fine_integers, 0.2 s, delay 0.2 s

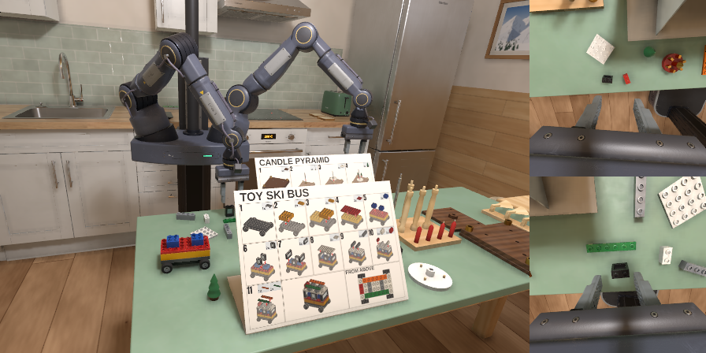R 339 145 830, 0 0 -100, 20 -98 0, 49. L 264 626 971, -1 0 -100, 1 -100 0, 49. Base. Camera 1372 47 1298, -92 19 -34, 18 98 6
33932,14452,82992,31254,3098,11,4945,26436,62588,97073,31394,188,-115,4945,0,0,0

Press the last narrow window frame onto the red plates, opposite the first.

33926,14437,82976,31252,3097,5,4945,24734,65790,86511,31479,16,-84,4945,1,2,2
